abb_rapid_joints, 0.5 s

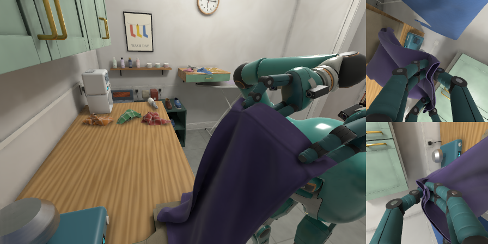R joints 161 38 -79 88 61 -103 -89, 553 22 1315, 94 -18 -30, -28 16 -95, 0, tips 0 -11 145, 12 4 147, -12 4 146. L joints 141 79 -59 116 -106 81 82, 545 140 1273, 89 -21 -40, 45 28 85, 0, tips 0 11 146, 12 -5 148, -12 -3 146. Torso joints 372. Base. Camera 817 233 1433, -42 -79 -44, -89 45 3
T_ROB_R: MoveAbsJ [161.5,37.9,-78.7,87.6,61.3,-102.6,-89.5], vmax, fine, tool0;
T_ROB_R: g_MoveTo 0.0;
T_ROB_R: Set_thumb [0.0,-10.9,145.4];
T_ROB_R: Set_index [11.5,3.6,146.7];
T_ROB_R: Set_middle [-11.5,3.6,146.0];
T_ROB_L: MoveAbsJ [140.6,79.1,-58.5,116.0,-105.6,81.0,82.2], vmax, fine, tool0;
T_ROB_L: g_MoveTo 0.0;
T_ROB_L: Set_thumb [0.0,11.2,146.4];
T_ROB_L: Set_index [11.5,-4.7,147.8];
T_ROB_L: Set_middle [-11.5,-3.3,146.3];
Set_torso [372.2];
Set_base [0.0,0.0,0.0];

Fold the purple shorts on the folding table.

T_ROB_R: MoveAbsJ [163.0,37.9,-79.3,84.8,57.7,-100.7,-91.3], vmax, fine, tool0;
T_ROB_R: Set_thumb [0.0,17.2,128.8];
T_ROB_R: Set_index [11.5,-18.5,133.7];
T_ROB_R: Set_middle [-11.5,-16.6,134.2];
T_ROB_L: MoveAbsJ [144.8,76.2,-61.0,109.8,-109.9,80.3,67.2], vmax, fine, tool0;
T_ROB_L: Set_thumb [0.0,-19.8,127.8];
T_ROB_L: Set_index [11.5,20.2,133.9];
T_ROB_L: Set_middle [-11.5,17.2,134.5];
Set_base [0.2,0.0,0.0];
